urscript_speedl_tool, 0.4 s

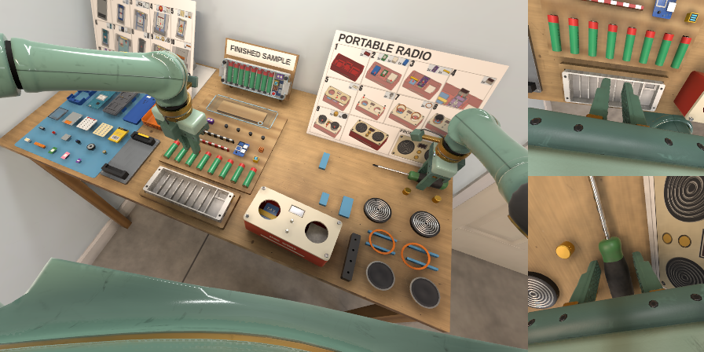R 459 624 377, 0 100 -1, 39 1 92, 47. L -182 499 395, 0 100 0, 89 0 -46, 18. Base. Camera 638, 0 85 53, 100 0 0

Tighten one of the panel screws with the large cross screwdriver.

speedl(in_tool([-0.003, -0.001, -0.005, 0.00, 0.00, 0.00]), a=5) # right
rq_move(147) # right
speedl(in_tool([0.000, 0.000, 0.000, 0.00, 0.00, 0.00]), a=5) # left
rq_move(214) # left
set_base([0.000, 0.000, 0.000])
